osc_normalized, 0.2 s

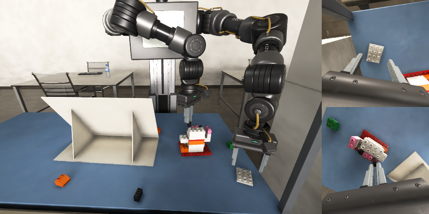R 432 92 142, 0 0 -100, 73 -68 0, 8. L 610 260 60, 0 0 -100, -41 -91 0, 69. Base. Camera 996 -26 436, -92 1 -38, 2 100 -2

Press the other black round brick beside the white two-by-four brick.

[-0.002, 0.000, -0.033, 0.000, 0.000, 0.000, 0.89, 0.000, 0.000, 0.000, 0.000, 0.000, 0.000, -0.25, 0.000, 0.000, 0.000]
